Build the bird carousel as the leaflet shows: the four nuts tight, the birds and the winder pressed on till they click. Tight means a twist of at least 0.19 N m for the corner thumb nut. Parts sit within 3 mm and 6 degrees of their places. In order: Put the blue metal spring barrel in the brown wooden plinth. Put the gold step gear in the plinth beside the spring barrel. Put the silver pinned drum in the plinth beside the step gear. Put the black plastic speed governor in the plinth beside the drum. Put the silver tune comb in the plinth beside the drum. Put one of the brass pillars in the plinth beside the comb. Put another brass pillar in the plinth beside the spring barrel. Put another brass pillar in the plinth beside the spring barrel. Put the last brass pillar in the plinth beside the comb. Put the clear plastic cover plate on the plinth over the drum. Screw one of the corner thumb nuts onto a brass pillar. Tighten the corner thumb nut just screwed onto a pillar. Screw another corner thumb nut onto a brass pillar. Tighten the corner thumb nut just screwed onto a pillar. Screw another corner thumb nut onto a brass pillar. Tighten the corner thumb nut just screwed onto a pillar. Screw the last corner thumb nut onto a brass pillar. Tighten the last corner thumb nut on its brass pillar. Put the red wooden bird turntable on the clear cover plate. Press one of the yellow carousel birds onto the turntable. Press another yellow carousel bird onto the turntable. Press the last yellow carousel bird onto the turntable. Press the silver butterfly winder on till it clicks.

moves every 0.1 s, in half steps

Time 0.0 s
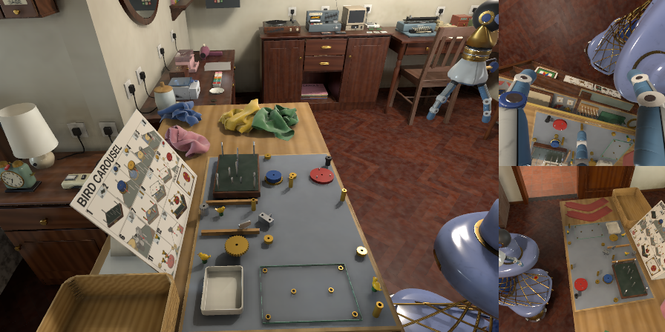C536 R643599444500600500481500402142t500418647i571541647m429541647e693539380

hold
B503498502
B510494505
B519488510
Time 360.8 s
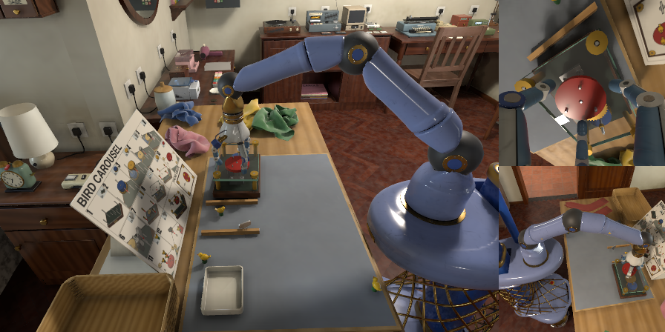C536 R482638443501600501455500589090t500447647i546527647m455527646e558551425

R500484500i500499500
R499470492500498500500t500503500i498498500m503498501
R492464463500488500500t500505500i496497500m504497501
R485468430500478500500m504497500
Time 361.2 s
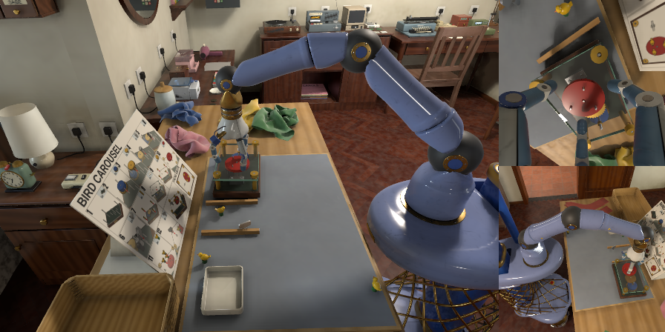C536 R481632437501600501449500586083t500451647i544525647m457525647e558549423

R477478406500476500500t500505500i496498500m504497500e491494469
R473486393500480500500t500505500i496498500m504497500e484502464
R471492385500482500500t500505500i496498500m504498500e479506457
R473496385498484500500t500505500i496497500m504498500
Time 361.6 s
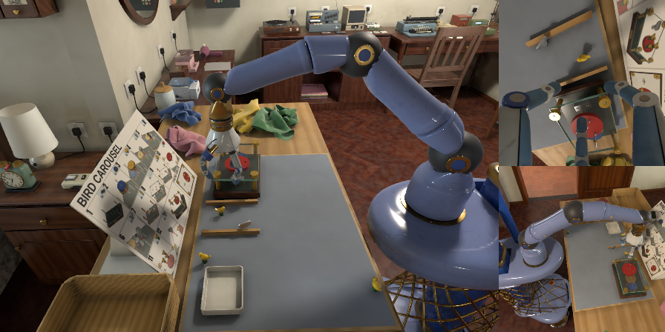C536 R475629414501600501437500577073t500456647i540523647m462522647e555549415

R476500388498484500500t500505500i496497500m505498500
R475504393500484500500t500505500i494496500m504498500
R476512388500482500500t500505500i495498500m504497500
R476516388498482500500t500505500i494497500m504497500
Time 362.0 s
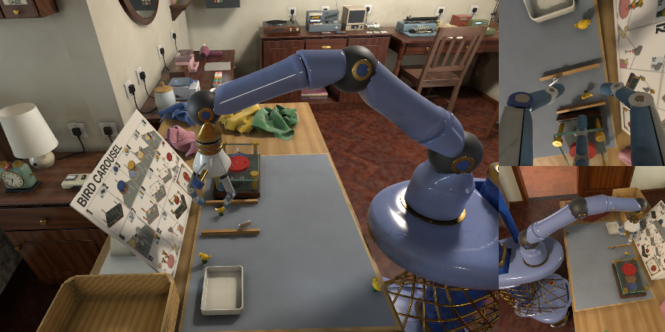C536 R470631389501600501427500569061t500462647i534520647m466519647e549553404

R476522390498484502500t500505500i495498500m504497500
R475532393498482502500t500505500i494496500m506497500
R477540404500480500500t500505500
R482544424500482500500t500505500i495497500m505498500
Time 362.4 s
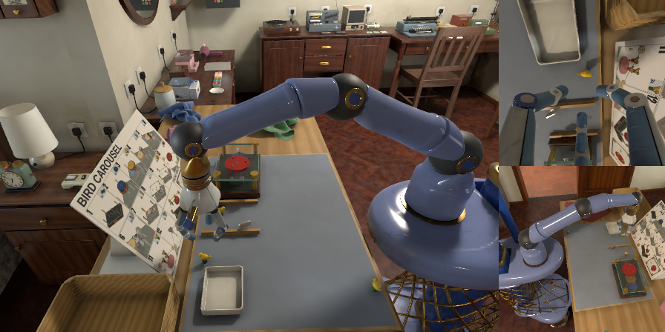C536 R465638367501600501419501558048t500469647i528516647m472516647e542563391

R488542451498488502500t500505500i495497500m505497500
R494534477t500502499i497498499m503498499
R497518492t500506498i493496497m507496497
Rt500501500i498499500m502499500
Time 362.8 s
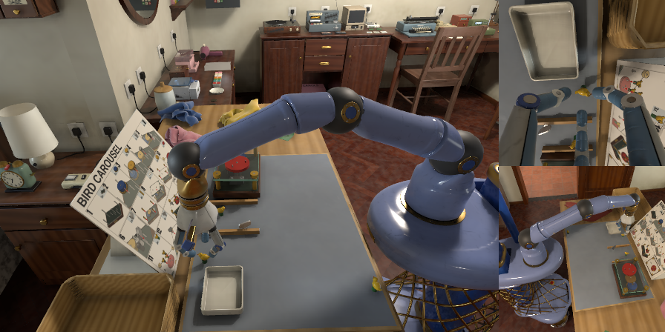C536 R463644363500600500417500555036t500474645i522513645m478513645e540569387

R500500500t500504499i495498499m505497499
Rt500506499i493496498m507496498
Rt500499501i502501501m498501501
hold
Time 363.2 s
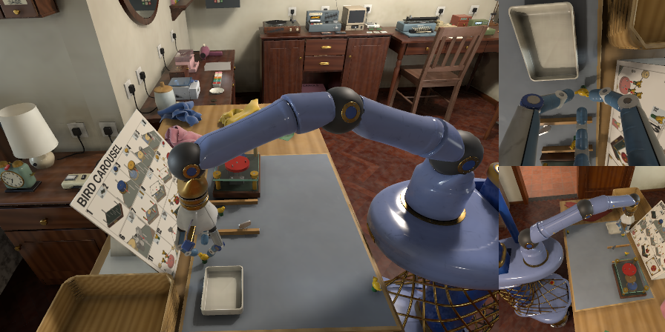C536 R463644363500600500417500555030t500476646i520511645m480511645e540569387

hold
hold
R499510504500502500500t500499500
R497522509500504500500
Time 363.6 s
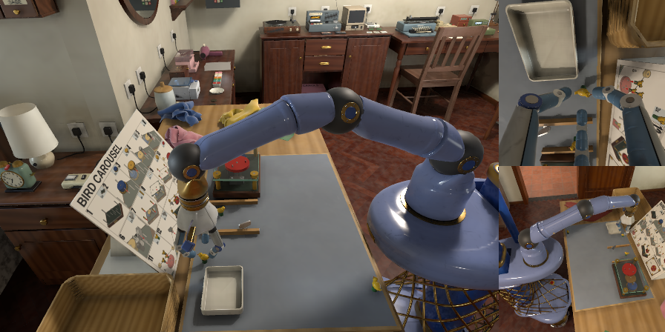C536 R463645363500600500417500556038t500473647i523513647m477514647e540569387

R497532507500504500500
R496532503
R498528500
R500520500
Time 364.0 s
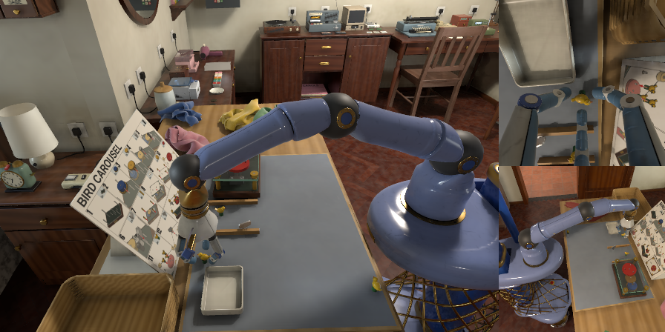C536 R462652364500600500418500557038t500473647i523513647m477514647e539572388

R500510500
hold
hold
Rt500503500i498499500m502499500
Rt500505500i496498500m504497500
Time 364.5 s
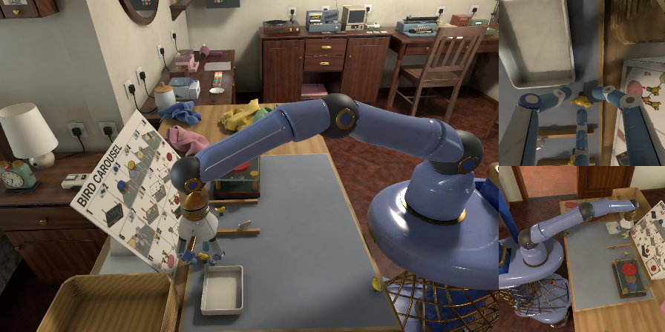C536 R462653364500600500418500557036t500474647i523513647m477513647e538573388

Rt500505500
Rt500505500i496498500m504497500
Rt500505500i496498500m505498500
Rt500505500i496497500m505498500
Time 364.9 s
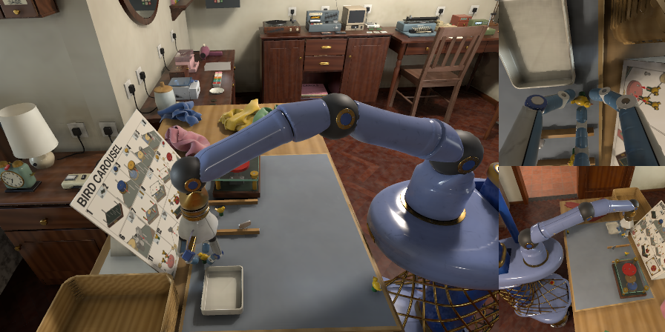C536 R462653364500600500418500557024t500481647i518511647m482510647e538572388

Rt500505500i496497500m505498500
Rt500505500i496497500m505497500
Rt500505500i495498500m504497500
Rt500505500i495498500m505497500
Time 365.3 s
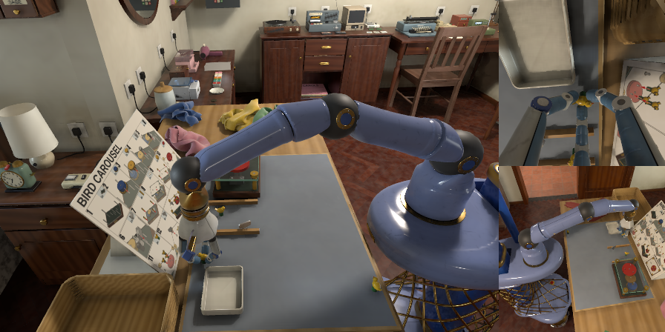C536 R462653364500600500418500557015t500486647i514508647m486508647e538572388

Rt500502499i497499499m503498499
Rt500505497i494496496m507496496
Rt500508495i490494493m511493493
Ri490495494
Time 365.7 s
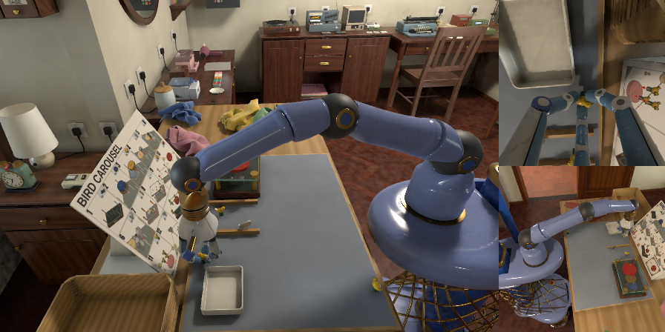C536 R462653364500600500418500557012t500487646i513507646m488507647e538572388

Rm510494494
R500498500t500507497i491496496
R500486500
R500474500
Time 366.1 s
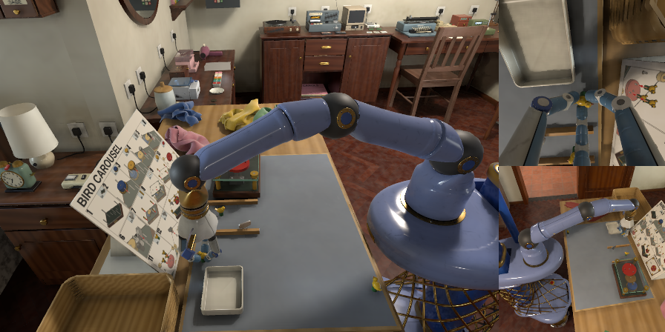C536 R462651364500600500418500557012t500487646i513507646m487507647e539572388

R502466500
R502466500
R502478500
hold
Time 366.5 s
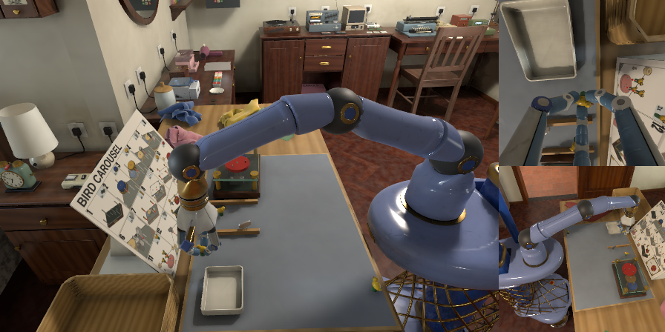C536 R463645364500600500418500557012t500487646i513507646m487507647e540569387

hold
R500500500
R500496500
R501480506500494500500
R505462515502484500500e505486515
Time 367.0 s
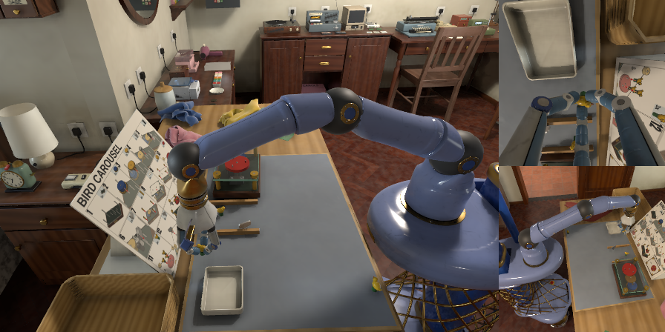C536 R463644364500600500417500556012t500487646i513507646m487507647e540569388

R511450541502466500500
R513444567502448498500
R518446590502442498500
R523460604502444498500
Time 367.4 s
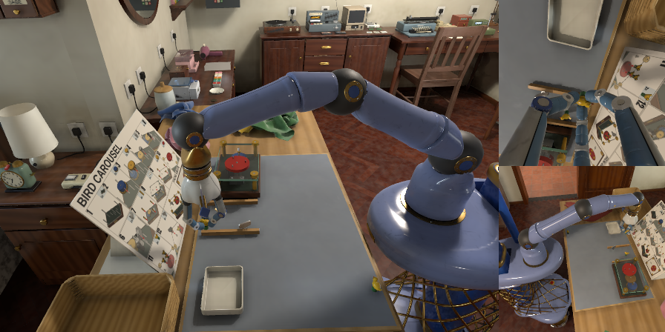C536 R465633377500600501403500525012t500487646i513507646m487507647e544561397

R526468613504448497500
R527476617504452497500
R525480616502454498500
R523484616501454496500
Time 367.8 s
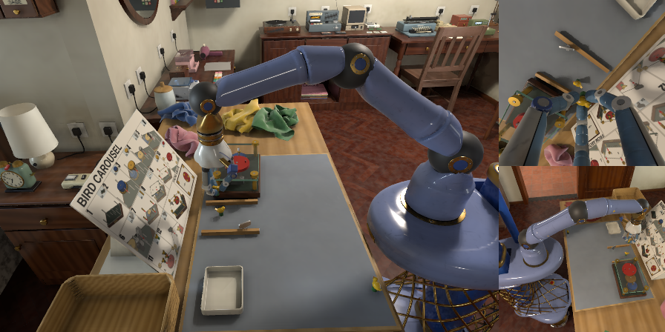C536 R471627402500600503401500487012t500487646i513507646m487507647e551553411

R520488614503454495500
R518494615504454497500
R519498620504450497500e520506562
R521500618503446495500
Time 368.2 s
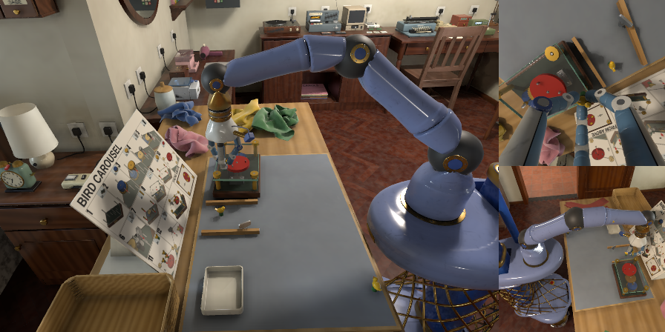C536 R475625428501600505412503453012t500487646i513507646m487507647e556552424

R520504610503440495500
R517508593501442496500
R512516563501460496500
R507522531502482498500
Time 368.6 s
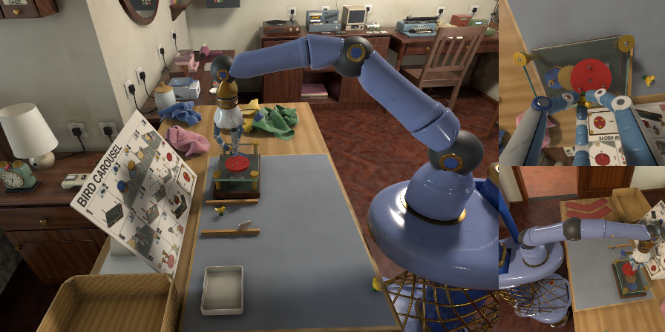C536 R479627448502600506436506423012t500487646i513507646m487507647e558556433

R504516510
hold
Ri491497496
hold
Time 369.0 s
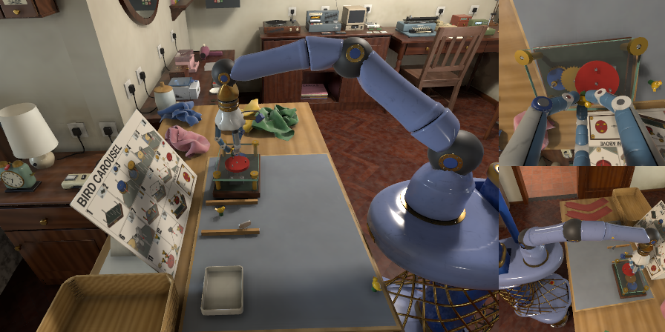C536 R479629449502600507438506422012t500487646i513507646m487507647e558556434

hold
hold
R500500498500496500500
R499504496500492500500
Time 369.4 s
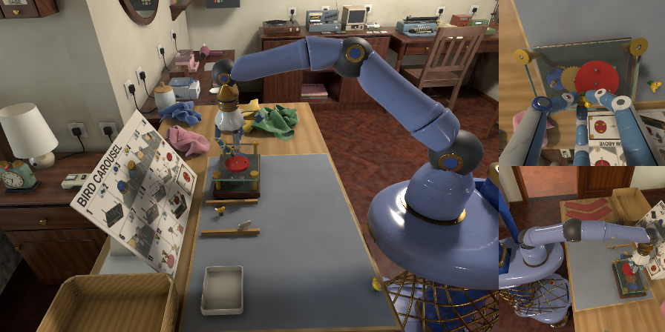C536 R479630449502600507440507421012t500487646i513507646m487507647e558556434

R500510498
R500514500
R500510500
hold
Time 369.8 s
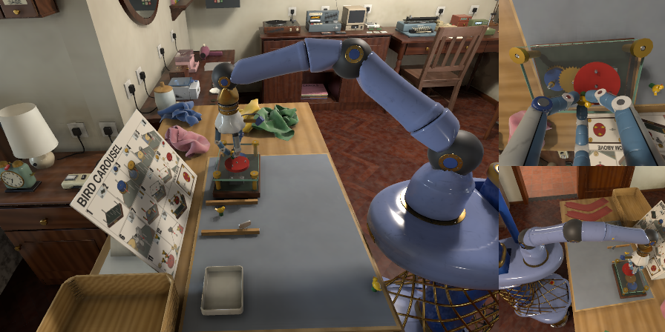C536 R479632449502600507441507420012t500487646i513507646m487507647e558557434

hold
hold
R500504500
R500508500
R500508500
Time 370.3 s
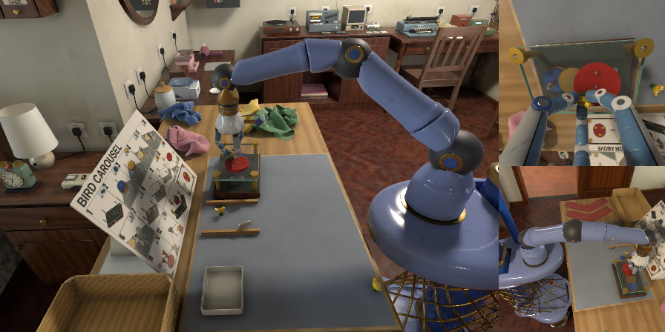C536 R479632449501600507441506420012t500487646i513507646m488507646e558557434

R500508498
R500510498
hold
R500508500
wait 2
R500504500
R500500500i491498497
R500496500
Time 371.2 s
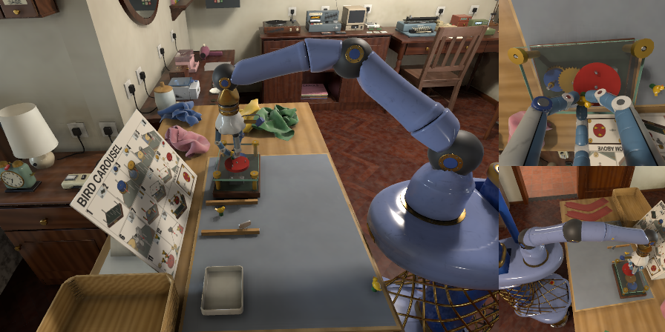C536 R479632449501600507441506420012t500487646i513507646m487507646e558557434

R500494498
hold
R502496500
hold
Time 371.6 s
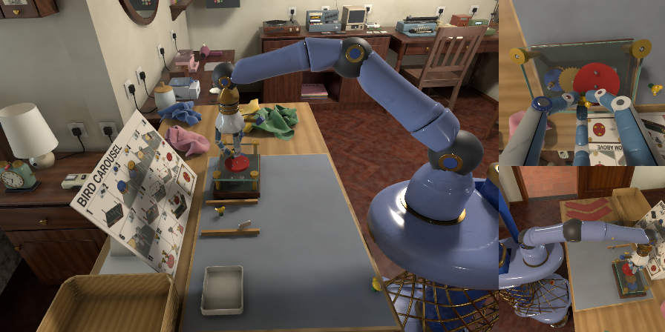C536 R480631448501600507441507420012t500487646i513508647m487507646e558556434

R500500500
hold
hold
hold
R500502500
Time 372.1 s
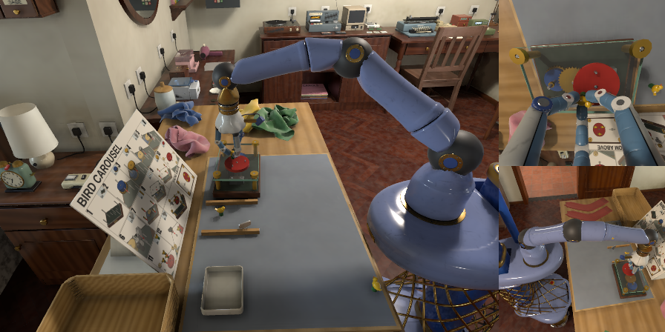C536 R479632448501600507441507420012t500487646i513508647m487507646e558556434

R500506500
R502506500
hold
hold
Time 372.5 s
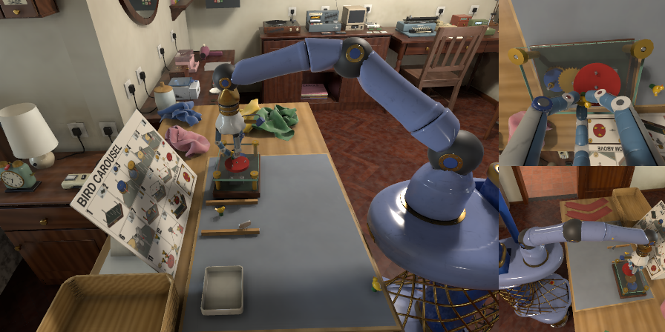C536 R480632449501600507441506420012t500487646i513507646m487507646e559556434

R500502500t500505497i493498497m508496496
Rt500502499i498499499m503499499
Rt500499500i501500500m499500500
Rt500499500i501501500m499501500
Rt500498500i502501500m498501500
Rt500498500i502502500m498501500
Rt500493500i505503500m495503500
Rt500490500i506504500m493504500
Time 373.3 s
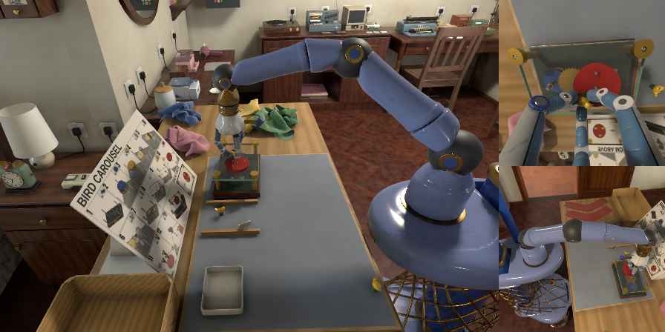C536 R480633448501600507441506420020t500483646i516509647m484509647e558556434

Rt500492500m495503500
Rm497502500
hold
hold
R500496500
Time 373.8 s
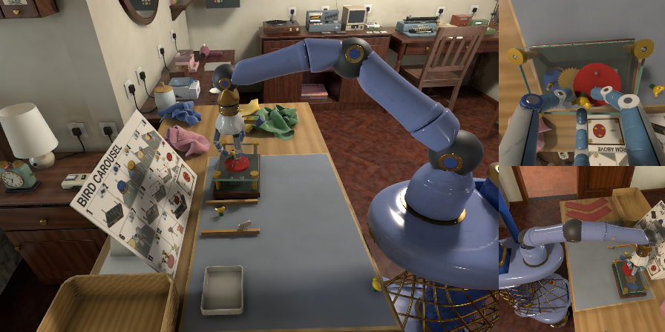C536 R480633448501600507441506420033t500475646i521512647m479512647e558556434

R500482500
R500464500
R500442500
R500428500
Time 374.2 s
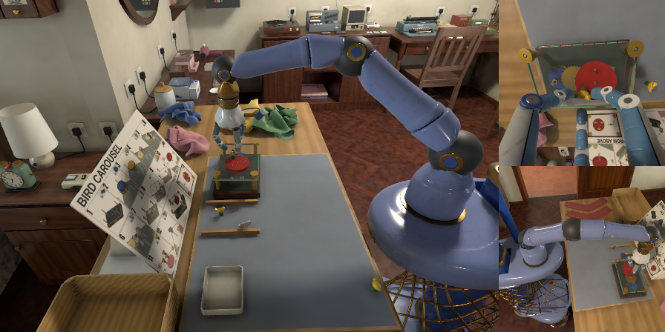C536 R480625449501600507441506420033t500475646i521512647m478512647e559555433

R500434500
R500454498
R500478500
hold
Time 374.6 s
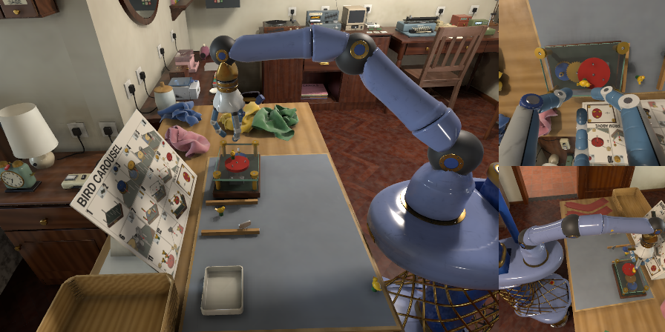C536 R480615448501600507441506420033t500475646i521512647m478512647e559553431

R500498500
hold
hold
R498500490500498500500
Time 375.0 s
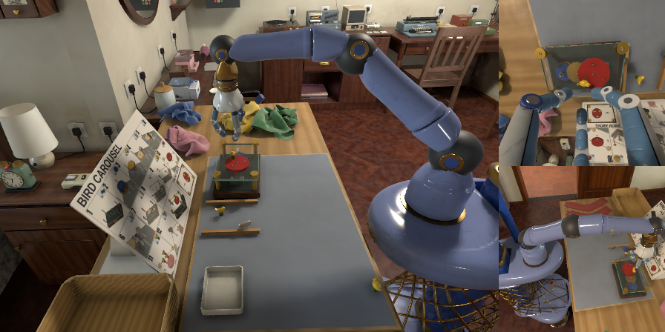C536 R479615448501600507441506420033t500475646i521512647m478512647e559553431

R494498464502496500500
R493494428502494500500
R493492392504492499500
R498492363504490499500e501462433
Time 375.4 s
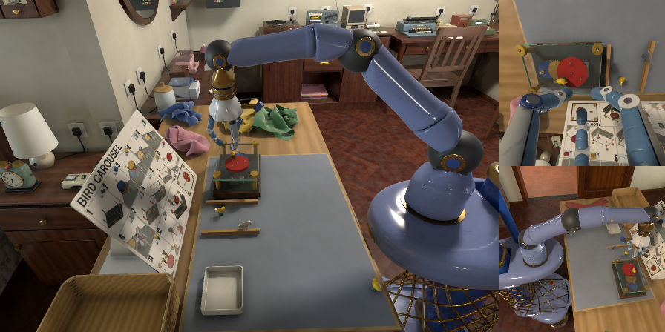C536 R478614430501600509445509417033t500475646i521512647m478512647e559550425

R510492336504488499500e508454414
R530490319504488499500e519450406
R551490312504490501500e533448402
R573492310504494501500e549446403
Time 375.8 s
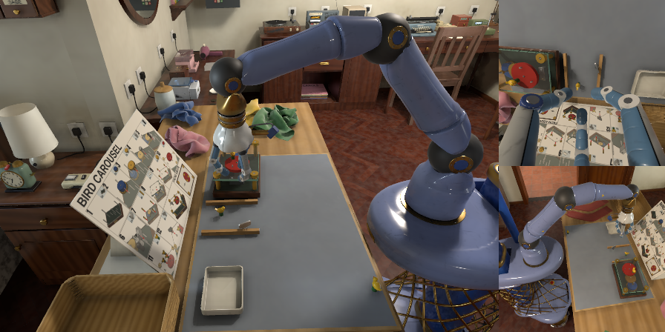C536 R486612391499599514452512413033t500475646i521512647m478512647e563539405

R597496318502496502500e562448409
R615496334498498502500e578450419
R631498356496502503500e589454435
R637500381494506501500e594460453
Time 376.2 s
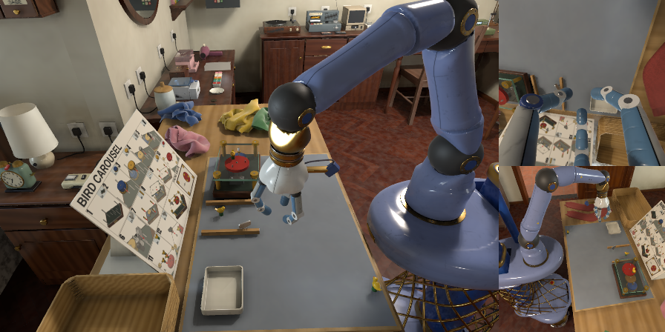C536 R512612356497599514452510413033t500475646i521512647m478512647e580528387

R640502403492508499500e595464471
R636504424490508500500e591472489
R627506445488510498500e582478505
R615506461489510496500e570484517
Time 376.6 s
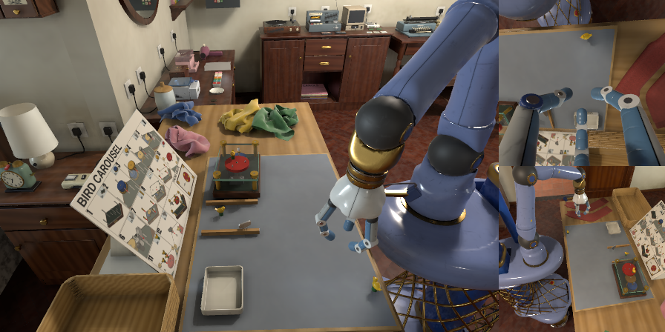C536 R541613341496600507446504416033t500475646i521512647m478512647e600521384

R599506474489508496500e556488521
R578508483491508495500
R559506489493506495500
R538504494495504495500
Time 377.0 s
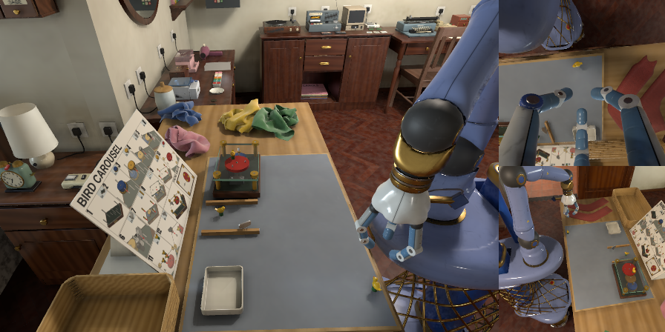C536 R556614337499600501442500419033t500475646i521512647m478512647e610519388

R520502497
hold
hold
hold
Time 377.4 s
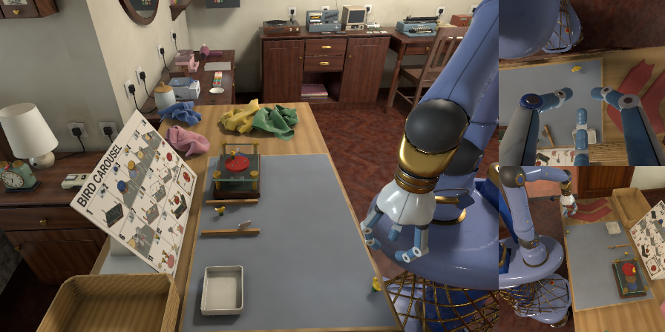C536 R558615337500600500441500419033t500475646i521512647m478512647e611519389

R505516505500486500500t500499500i501501500m499501500
R510536511500472500500t500498500i502501500
R514562514500466500500
R517586518500464500500m499501500
